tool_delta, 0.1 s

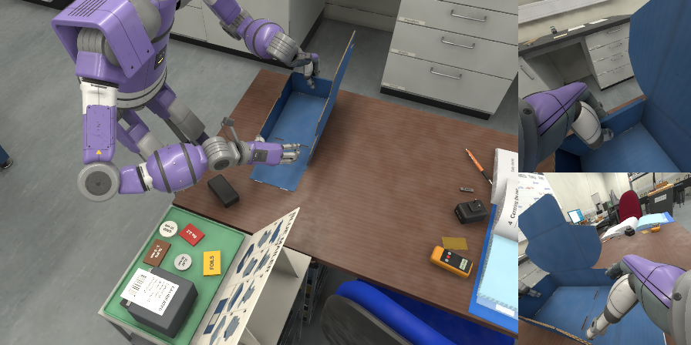R 13 944 808, 29 58 76, 93 1 -36, 96, tips 15 -12 123, 21 106 124, 4 106 125, -13 107 121. L 147 980 1101, 28 94 -20, -48 -4 -87, 4, tips 14 -26 122, 22 -45 124, 4 -44 124, -12 -44 120. Base. Camera 1771, -3 80 60, 100 4 0

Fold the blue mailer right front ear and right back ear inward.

R476513492500510500499t500501500i500500500m500500500r500500500 L499501503500500500496t501476492i497513494m501508495r500501499 B500500500
